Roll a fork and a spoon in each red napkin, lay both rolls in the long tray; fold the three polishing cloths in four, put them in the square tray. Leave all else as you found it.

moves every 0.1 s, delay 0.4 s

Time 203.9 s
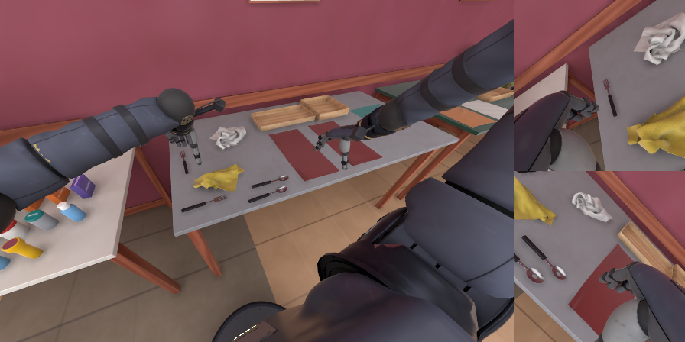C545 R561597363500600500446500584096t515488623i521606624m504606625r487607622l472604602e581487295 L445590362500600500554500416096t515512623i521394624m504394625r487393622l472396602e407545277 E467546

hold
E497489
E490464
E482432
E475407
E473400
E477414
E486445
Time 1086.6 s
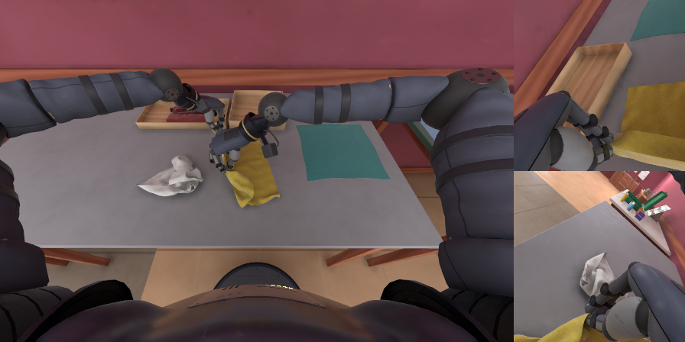C554 R473602327483598498402483490000t515538625i525549625m507552626r490543556l478542551e580542316 L462602372502600502438503421000t516464625i524452625m506452624r489457556l478458551e387541301 E500554

hold
hold
hold
hold
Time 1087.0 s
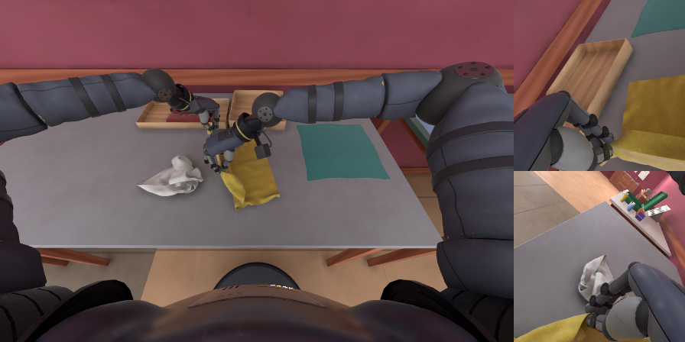C554 R470602327483598498402483491000t515538625i525549625m507552626r490543556l478542551e577540317 L459602371502600502438503421000t516464625i524452625m506452624r489457556l478458551e385542298 E500554

L500500500
hold
R500500500
hold
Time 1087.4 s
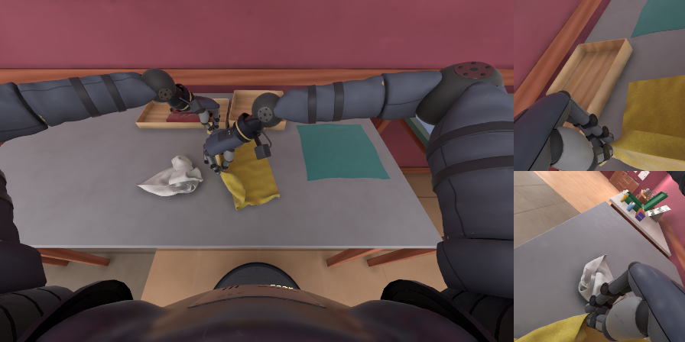C554 R470602326483598498402482491000t515538625i525549625m507552626r490543556l478542551e577540316 L459602371502600502438503421000t516464625i524452625m506452624r489457556l478458551e385542298 E500554

hold
hold
hold
hold
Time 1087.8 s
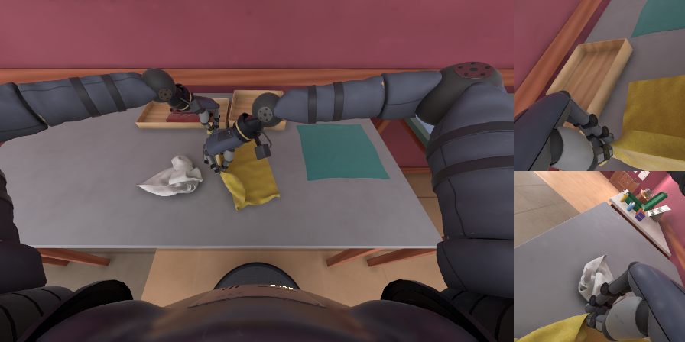C554 R470602327483598498402482491000t515538625i525549625m507552626r490543556l478542551e577540316 L459602371502600502438503421000t516464625i524452625m506452624r489457556l478458551e385542298 E500554

hold
R501500500
R505500501 L504500501
R509501502 L509500503
R514501503 L513501504
R517501504 L516502504
R517501504 L516502504
R517502504500499500500 L516502504e512497509
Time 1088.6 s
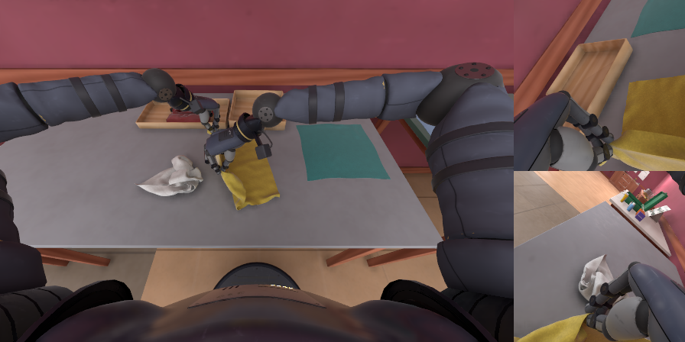C554 R471602327483598498402483490000t515538625i525549625m507552626r490543556l478542551e578541316 L460602372502600502438503421000t516464625i524452625m506452624r489457556l478458551e385542299 E500554

R517503504 L515504504
R517504504e511501495 L516505504
R516505504500500499500e511501495 L515506504
R515506503500499499500e511505495 L514507504
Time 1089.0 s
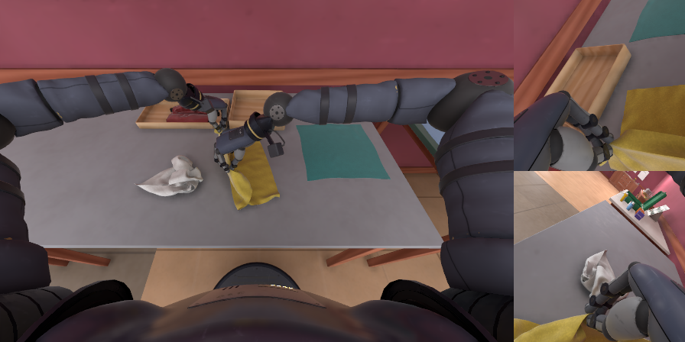C554 R477603328482598498402482491000t515538625i525549625m507552626r490543556l478542551e584543314 L466603373502600502438503422000t516464625i524452625m506452624r489457556l478458551e389542303 E500554

R515508503500499499500e511507495 L514509503
R515509504500499499500 L513509503
R515508504500499499500 L513509504
R515508503500499499500 L514510503
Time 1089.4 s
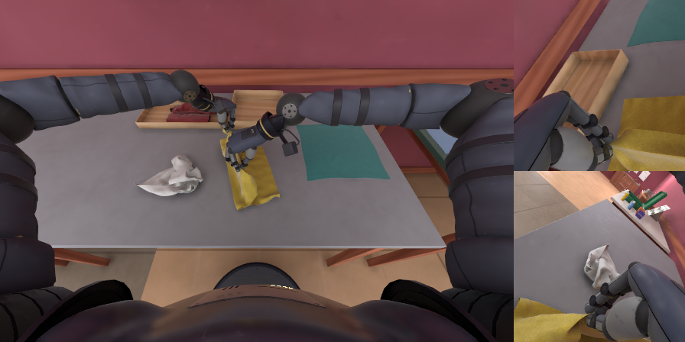C554 R485604330483598498402483490000t515538625i525549625m507552626r490543556l478542551e590545312 L473605375502600502438503421000t516464625i524452625m506452624r489457556l478458551e395542307 E500554

R515509503500499498500 L513510503
R514510504500499498500 L512510503
R513511503500499498500 L512510503500499500500
R512512502500499498500 L511512503
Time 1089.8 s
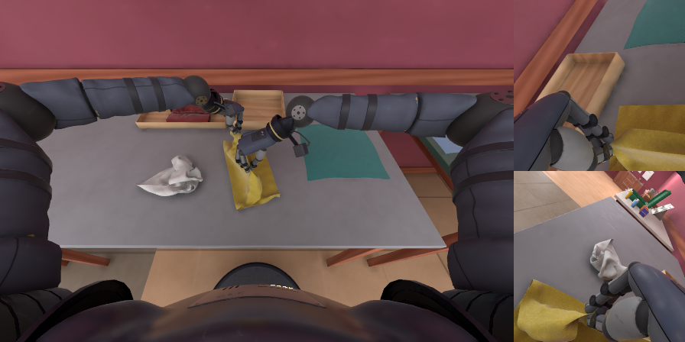C554 R492608332484599498402484488000t515538625i525549625m507552626r490543556l478542551e594548310 L479609377502600502438503421000t516464625i524452625m506452624r489457556l478458551e400544310 E500554

R511513502501498498500 L510513503500499501500
R510514502501498497500e502500499 L509513503499499501500
R509514502500499497500 L509514502499499501500
R508513502500499497500 L508513502499498501500
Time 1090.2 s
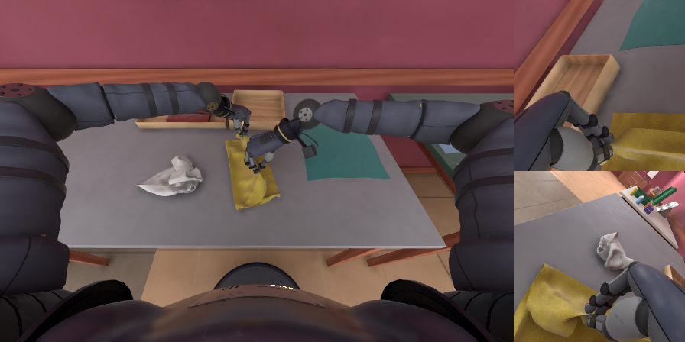C554 R498612333487599498402486486000t515538625i525549625m507552626r490543556l478542551e597551308 L485614378502600502439503421000t516464625i524452625m506452624r489457556l478458551e405546313 E500554

R507511501 L507510502
R505507501500499499500 L504507501e506500502
L502503500
hold
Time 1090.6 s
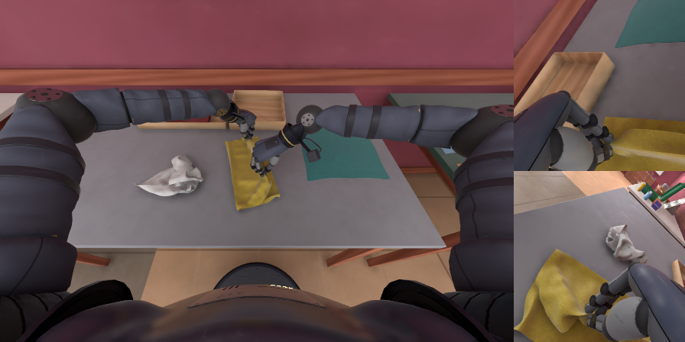C554 R503619335490600498402490484000t515538625i525549625m507552626r490543556l478542551e598553307 L489620379501600501440501420000t516464625i524452625m506452624r489457556l478458551e411550316 E500554

hold
hold
R504501500 L503500500
R509501501 L506500500500499500500
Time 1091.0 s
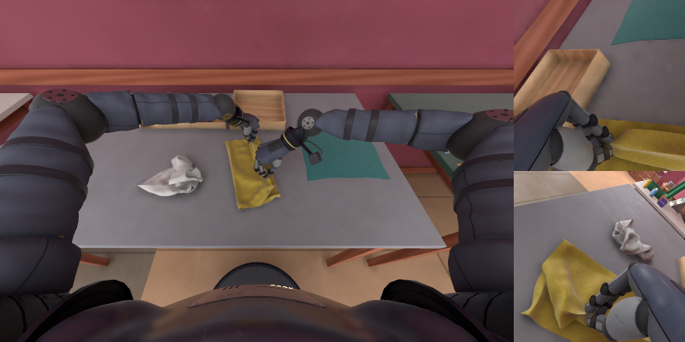C554 R505622335492600498402492483000t515538625i525549625m507552626r490543556l478542551e598554307 L492623379500600500441500419000t516464625i524452625m506452624r489457556l478458551e414550317 E500554

R514501502500499500500 L509501501
R517502502500498500500 L512501501500499500500
R518502502500498500500 L512501500
R518502503500498499500 L511500500500499500500
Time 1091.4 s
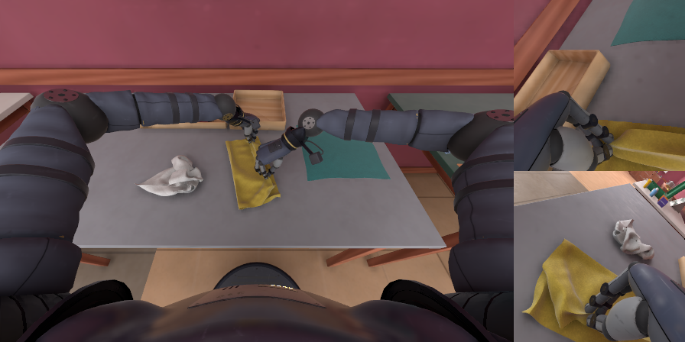C554 R506622335493600498402492483000t515538625i525549625m507552626r490543556l478542551e599554307 L493623379500600500441500419000t516464625i524452625m506452624r489457556l478458551e414550317 E500554

R517501502500498499500e508498494 L511500500
R517501502500498500500 L512500500500499500500
R517502503500498500500 L512500500
R517502503500498500500 L511501501500499500500
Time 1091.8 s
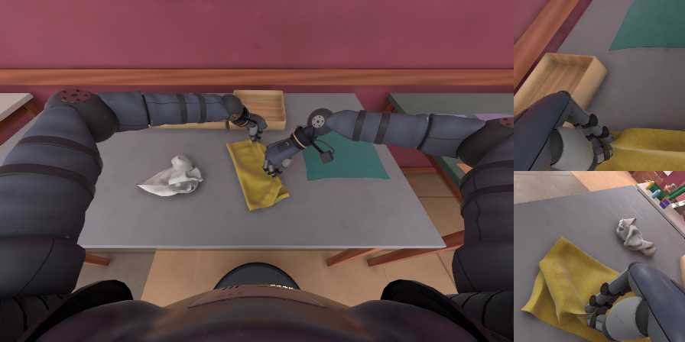C554 R514623336493600498402492480000t515538625i525549625m507552626r490543556l478542551e603556304 L497624380500600500442500418000t516464625i524452625m506452624r489457556l478458551e418551318 E500554

R512501501 L509501500
R508501501 L505500500
L502500500
hold
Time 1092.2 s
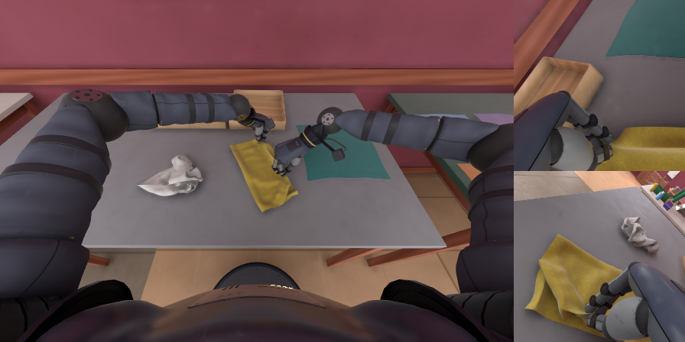C554 R521624338493600498403493477000t515538625i525549625m507552626r490543556l478542551e607556301 L502624380500600499443500418000t516464625i524452625m506452624r489457556l478458551e422552319 E500554

hold
hold
hold
R501500500 L504500501501501500500
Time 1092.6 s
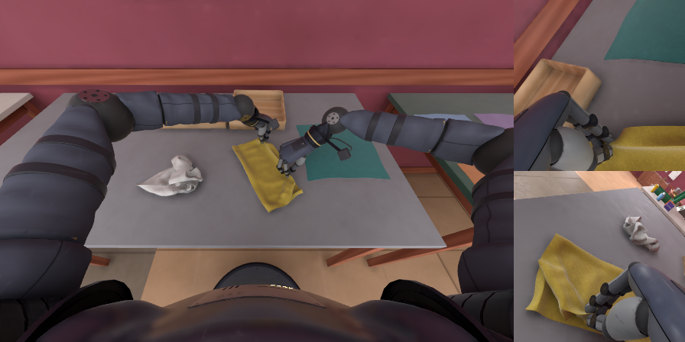C554 R524624338493600498403493476000t515538625i525549625m507552626r490543556l478542551e608557299 L505624380500600499444500417000t516464625i524452625m506452624r489457556l478458551e425552320 E500554

R501500500500502500500 L508500502501502500500
R502500500500503500500 L512500504500503500500
R502500500500503500500 L514500504500504500500
R502500500500504500500 L515499504500505500500
R502499500500504500500 L514499505500505500500e516500502
R502499501500503500500 L515500505500504500500e516501501
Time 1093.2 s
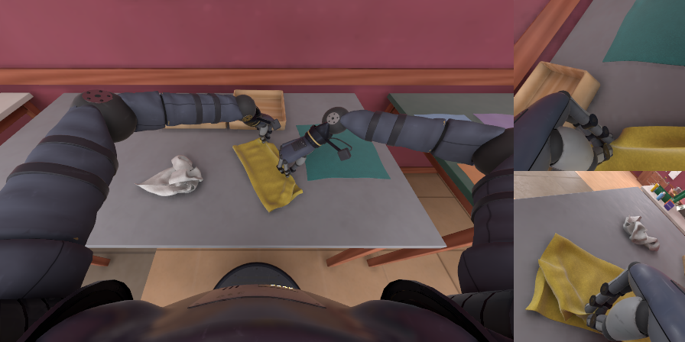C554 R524624338493600498403493478000t515538625i525549625m507552626r490543556l478542551e609557299 L507624380500600500442500418000t516464625i524452625m506452624r489457556l478458551e426553320 E500554

R502500501500503500500 L515500504500504500500
R502501501500504500500 L515500504500505500500
R501500501501504500500 L514499505501504500500
R501500499500503500500 L511500503501503500500
